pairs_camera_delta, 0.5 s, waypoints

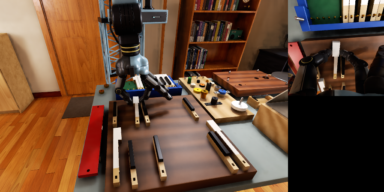R -32 11 595, 7 86 51, 100 -9 2, 23, tips 0 -25 176, 30 125 157, 0 21 178, -30 125 157. Camera 337, 1 -86 -51

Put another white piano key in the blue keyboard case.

position x=+1 y=+1 z=+1 rotation rx=+0.1 ry=+0.1 rz=-0.2 grip=-20 thumb thumb_x=+0 thumb_y=+13 thumb_z=-4 index index_x=+0 index_y=-9 index_z=+7 middle middle_x=+0 middle_y=-21 middle_z=-8 ring ring_x=+0 ring_y=-9 ring_z=+7
